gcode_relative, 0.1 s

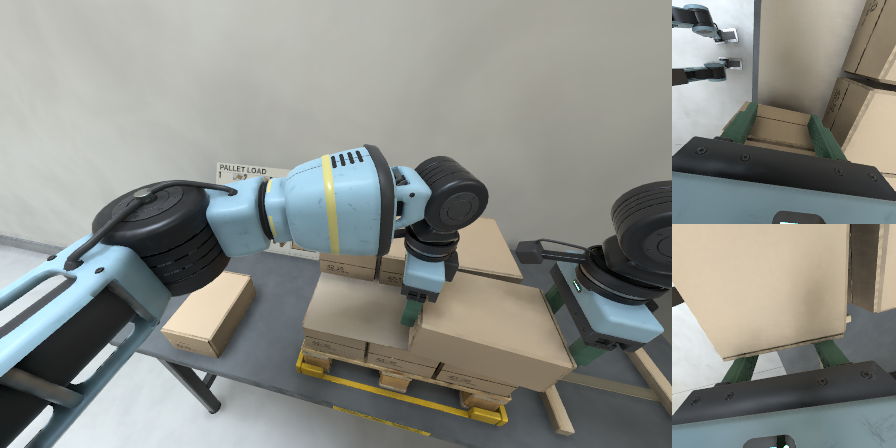R 405 -318 264, 1 -2 -100, 96 -27 1, 71. L 461 -113 262, 0 1 -100, 96 -26 0, 71. Base. Camera 205 3 614, 80 3 -60, 4 -100 0

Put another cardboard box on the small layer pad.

T1 G91 G1 X0.0 Y0.0 Z0.0 A0.0 B0.0 C0.0 S70.9
T2 G91 G1 X0.0 Y0.0 Z0.0 A0.0 B0.0 C0.0 S70.0
M100 (base) -0.1 -1.7 0.2
